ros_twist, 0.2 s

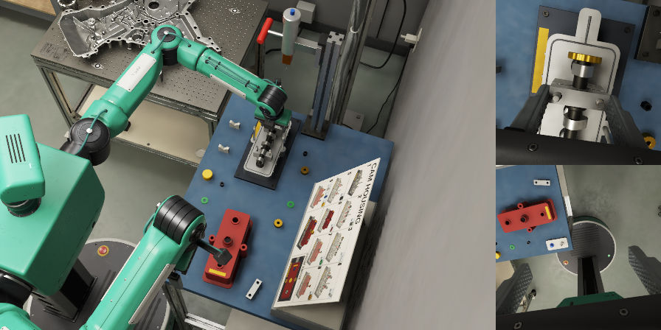R 501 -18 524, 0 0 -100, 0 -100 0, 110. L 491 630 92, 0 21 -98, 100 0 0, 63. Base. Camera 747 -351 1672, -16 45 -88, 94 34 1

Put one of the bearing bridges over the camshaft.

right_twist: {linear: {x: 0.000, y: 0.000, z: 0.000}, angular: {x: 0.00, y: 0.00, z: 0.00}}
right_gripper: {position: 0.110}
left_twist: {linear: {x: -0.002, y: -0.003, z: -0.004}, angular: {x: 0.00, y: 0.01, z: 0.00}}
left_gripper: {position: 0.075}
cmd_vel: {linear: {x: 0.000, y: 0.000}, angular: {z: 0.00}}
